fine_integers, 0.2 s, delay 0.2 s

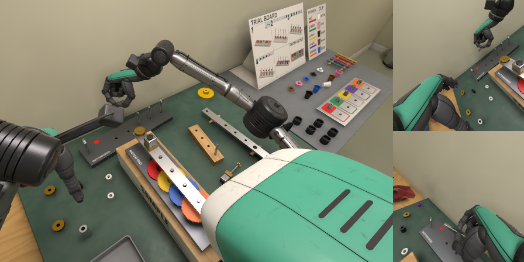R 712 44 155, -15 40 -90, 89 44 5, 0, tips 18 37 106, 19 55 108, 6 44 64, -10 42 57, -21 41 52. L 498 223 248, 0 0 -100, -100 0 0, 96, tips 15 12 123, 21 -106 124, 4 -106 125, -13 -107 122, -28 -104 102. Base. Camera 201 189 621, 48 -46 -75, -62 -78 8
71242,4358,15482,-14469,-23606,-3832,0,1787,3680,10597,1910,5462,10779,614,4446,6401,-1040,4174,5744,-2149,4118,5222,49759,22272,24750,22209,-22208,-1,9600,1502,1200,12308,2111,-10567,12423,402,-10621,12530,-1255,-10690,12154,-2815,-10437,10222,0,0,0

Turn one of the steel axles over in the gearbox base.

70685,4518,16308,-13890,-21971,-5198,0,1746,3950,10471,1968,5105,10585,615,4449,6393,-1064,4199,5712,-2104,4113,5220,49760,22243,24746,22214,-22211,-5,9600,1502,1200,12308,2111,-10567,12423,402,-10621,12530,-1255,-10690,12154,-2815,-10437,10222,-13,0,0
